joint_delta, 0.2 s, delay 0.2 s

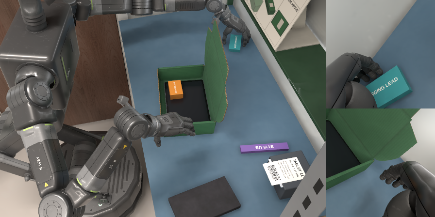R joints 38 57 -12 125 69 -81 11, 449 -250 150, 12 8 -99, 84 52 14, 88, tips 15 -5 124, 21 99 126, 4 99 125, -13 99 122, -28 98 106. L joints 72 31 -48 43 60 -56 -8, 717 343 15, 2 0 -100, -98 17 -2, 72, tips 15 -3 125, 21 -90 126, 4 -90 125, -12 -91 122, -28 -92 108. Torso joints 230. Base. Camera 475 -845 1036, -5 62 -78, 100 3 -4

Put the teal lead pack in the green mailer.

R501500500500500500500501r500500500l500500500 L499500500500500501500489t500495500i500505500m500508500r500509500l500509501 B500500500
